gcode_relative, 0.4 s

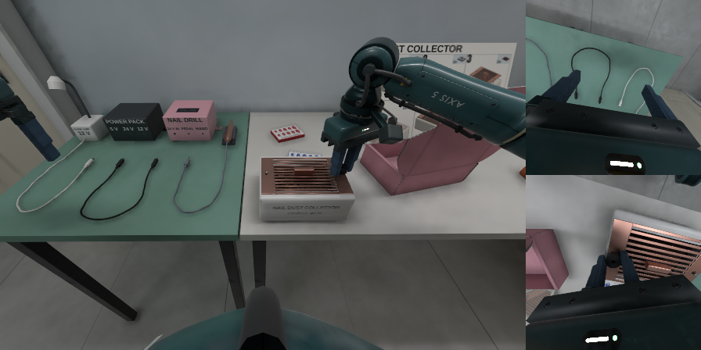R 468 -173 97, 0 -1 -100, -44 90 -1, 26. L 415 433 175, 0 0 -100, 0 100 0, 110. Base. Head 0 42. Camera 113 0 395, 74 0 -67, 0 -100 0

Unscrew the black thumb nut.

T1 G91 G1 X0.0 Y0.0 Z-2.0 A0.0 B0.0 C0.0 S41.3
